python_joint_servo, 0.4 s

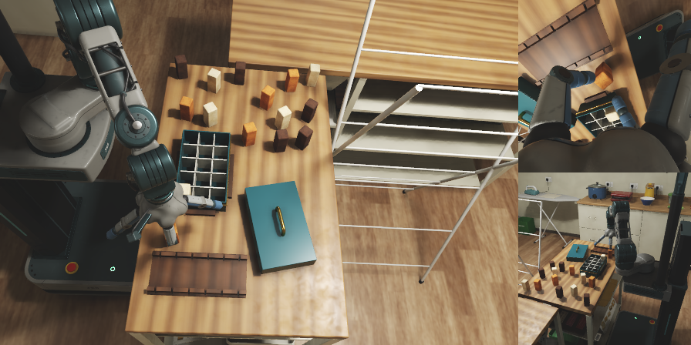R joints -51 113 28 94 0 58 -171, 362 -235 116, 0 1 -100, -33 94 0, 49, tips 0 -34 158, 124 0 138, 0 33 157, -124 0 138. Torso joints 594. Base. Camera 492 -594 1011, 9 49 -87, 100 0 10
arm.servo_j([-0.895, 1.972, 0.491, 1.643, -0.005, 1.013, -2.984])
arm.gripper.move(0.049)
arm.move_thumb(0.000, -0.034, 0.158)
arm.move_index(0.124, 0.000, 0.138)
arm.move_middle(0.000, 0.033, 0.157)
arm.move_ring(-0.124, 0.000, 0.138)
torso.move(0.594)
base.move(0.000, 0.000, 0.000)

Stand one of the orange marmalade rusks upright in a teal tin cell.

arm.servo_j([-0.900, 1.966, 0.522, 1.657, 0.004, 0.961, -2.970])
arm.gripper.move(0.048)
arm.move_middle(0.000, 0.034, 0.157)
